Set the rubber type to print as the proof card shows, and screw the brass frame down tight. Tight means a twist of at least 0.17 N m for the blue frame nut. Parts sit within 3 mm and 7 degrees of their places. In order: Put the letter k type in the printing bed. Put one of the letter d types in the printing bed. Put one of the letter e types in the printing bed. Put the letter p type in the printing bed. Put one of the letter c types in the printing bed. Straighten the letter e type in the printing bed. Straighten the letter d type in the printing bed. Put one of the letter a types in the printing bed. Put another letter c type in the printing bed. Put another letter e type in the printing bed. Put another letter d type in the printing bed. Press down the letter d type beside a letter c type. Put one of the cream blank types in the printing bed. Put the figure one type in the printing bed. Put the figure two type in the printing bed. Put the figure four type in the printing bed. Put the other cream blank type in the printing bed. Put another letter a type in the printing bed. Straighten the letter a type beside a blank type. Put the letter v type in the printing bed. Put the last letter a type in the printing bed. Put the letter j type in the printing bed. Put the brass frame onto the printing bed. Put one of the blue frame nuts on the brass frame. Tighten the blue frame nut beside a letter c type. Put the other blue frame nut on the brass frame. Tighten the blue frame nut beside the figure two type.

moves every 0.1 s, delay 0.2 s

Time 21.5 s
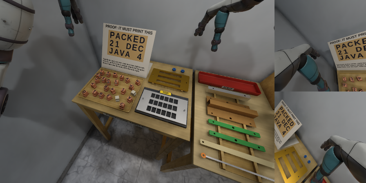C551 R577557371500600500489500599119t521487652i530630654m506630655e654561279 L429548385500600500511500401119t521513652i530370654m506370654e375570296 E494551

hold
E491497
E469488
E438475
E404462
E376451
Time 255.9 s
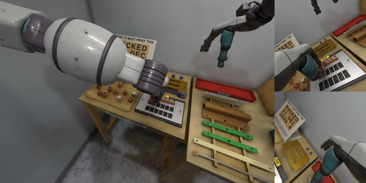C546 R585559365500600500495500600119t521486652i530630654m506630655e657563269 L527601338504600507465508407004t523458652i524424654m509445579e405512319 E497546

L501505500
L500503500
hold
hold
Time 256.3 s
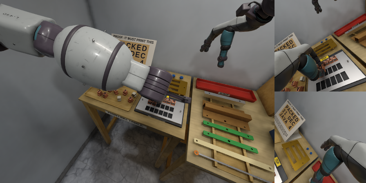C546 R585559365500600500495500600119t521486652i530630654m506630655e657563269 L528604337504599510469510406004t523458652i524424654m509445579e408515320 E497546

hold
L500501500500501501500
L500502500501501502500
L500502500502501502500
L500502501502502502500
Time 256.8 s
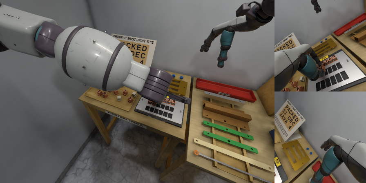C546 R585559365500600500495500600119t521486652i530630654m506630655e657563269 L528604337503599510468510406004t523458652i524424654m509445579e409514320 E497546

L501503501
L501504501
L500505500
L500505500e502500501
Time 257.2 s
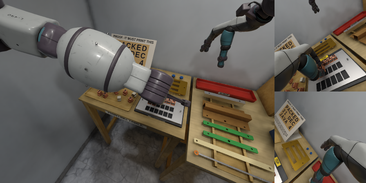C546 R585559365500600500495500600119t521486652i530630654m506630654e657563269 L528605338501599512466512407004t523458652i524424654m509445579e410514321 E497546

Re500498498 L500505500
L500505500
L499508499
L499504501
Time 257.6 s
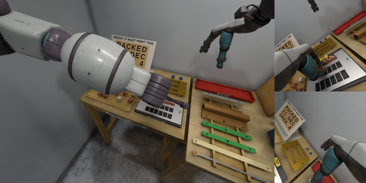C546 R585561365500600500495500600119t521486652i530630654m506630654e657563269 L528609338501599512466512407004t523458652i524424654m509445579e410516322 E497546

L499504500
L500503500
L500502500
L500502500
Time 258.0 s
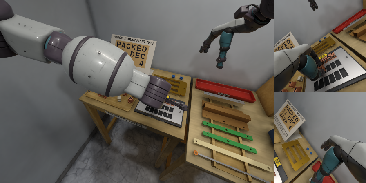C546 R585560365500600500495500600119t521486652i530630654m506630654e657564268 L528611338501599512466511407004t523458652i524424654m509445579e410518322 E497546

hold
L500501499
L500501499
L500502499t500489497
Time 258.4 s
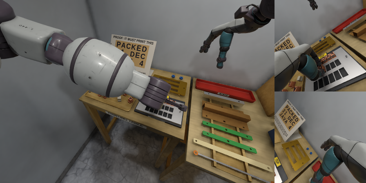C546 R585560365500600500495500600119t521486652i530630654m506630654e657564269 L528611338501599512466512407004t523458652i524424654m509445579e410519322 E497546

L500502500499500501500
hold
L500501501498500501500
L500502501
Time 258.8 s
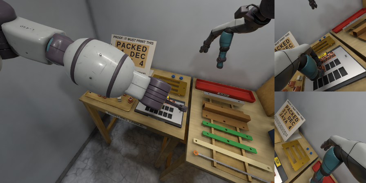C546 R585560365500600500495500600119t521486652i530630654m506630654e657564269 L528612338500599511466511407004t522459652i524424654m509445579e411520322 E497546

hold
hold
hold
Lt501494499i501507498
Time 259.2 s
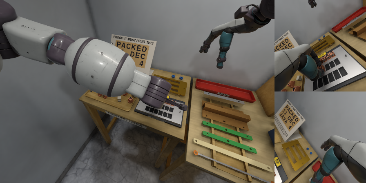C546 R585560365500600500495500600119t521486652i530630654m506630654e657564269 L528613338500600510466509407004t522459652i524424654m509445579e411520322 E497546

Lt500499500i500501500
Lt500501500i500499500
hold
Li500499500
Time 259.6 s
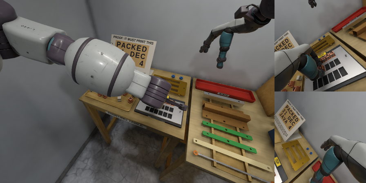C546 R585560365500600500495500600119t521486652i530630654m506630654e657564269 L528613338500600510466509407006t522460653i524423655m509445579e411520322 E497546

Lt500501500
hold
hold
hold
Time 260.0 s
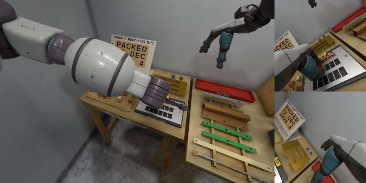C546 R585560365500600500495500600119t521486652i530630654m506630654e657564269 L528613338500600510466509407008t522461653i524421655m509445579e411520322 E497546

hold
hold
L501499500e502495500
L501497500
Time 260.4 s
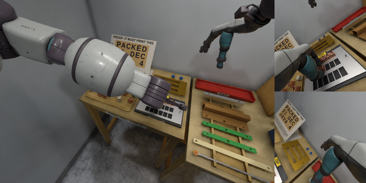C546 R585560365500600500495500600119t521486652i530630654m506630654e657564269 L528613338500600510466509407008t522461653i524421655m509445579e411520322 E497546

L500494500
L499492500
L499491500t500501500m500501503
L500492500t499502500i499499500m500500507
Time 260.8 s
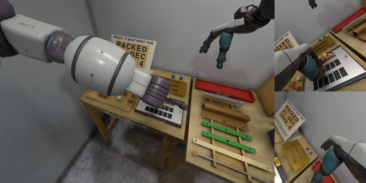C546 R585561365500600500495500600119t521486652i530630654m506630654e657564268 L528611338500600510466509407008t522461653i524421655m509445579e411518322 E497546

L501493501m500500507
L502494503t499502500i499499500m500500509
L503495506t500501500i500499500
L504497508m500501504
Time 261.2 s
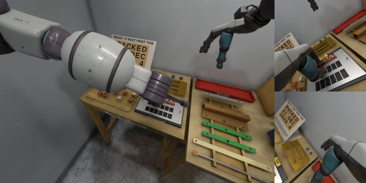C546 R585561365500600500495500600119t521486652i530630654m506630654e657564268 L528608338500600510466509406010t521463653i523420655m509445586e410516321 E497546

L505499509m500500502e505498501
L505501508m500500502
L504501505
L502501503
